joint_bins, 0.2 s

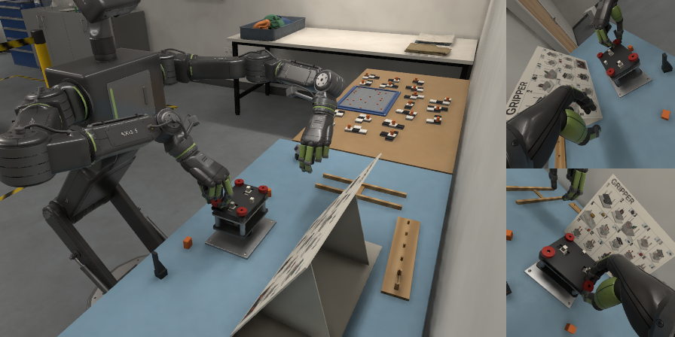R joints 97 45 -100 125 55 -72 78, 453 -112 133, 0 1 -100, 99 17 0, 17, tips 15 32 124, 24 63 125, 6 64 126, -10 41 57, -22 41 52. L joints 92 25 -89 50 123 -73 -63, 609 121 161, 1 0 -100, -10 99 0, 29, tips 15 -25 124, 23 -69 125, 7 -70 126, -10 -40 66, -22 -39 60. Torso joints 378. Base. Camera 930 -748 673, -43 75 -50, 87 49 -2

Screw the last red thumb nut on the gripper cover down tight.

127 101 133 120 133 70 205 5 128 128 128 128 128 128 128 128 128 128 128 128 128 128 128 129 128 128 128 128 127 128 77 128 128 128 128 128 128 128 128 128 128 128 128 128 128 128 126 128 128 128
